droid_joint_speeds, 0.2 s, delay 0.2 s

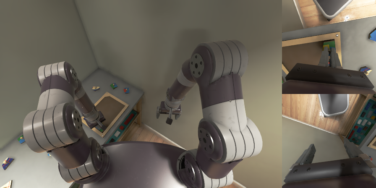R joints -14 17 26 124 0 13 14, 327 -123 922, 0 0 -100, 0 100 0, 94. L joints 22 18 63 99 16 0 2, 290 281 805, 0 0 -100, -65 76 0, 11. Torso joints 735. Base. Camera 13 5 1599, 56 3 -83, 6 -100 0

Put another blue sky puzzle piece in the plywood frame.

[0.00, 0.00, 0.00, 0.00, 0.00, 0.00, 0.00, 0.00, 0.00, 0.00, 0.08, -0.08, 0.00, 0.00, 0.00, 1.00, 0.000, 0.000, 0.000, 0.00]
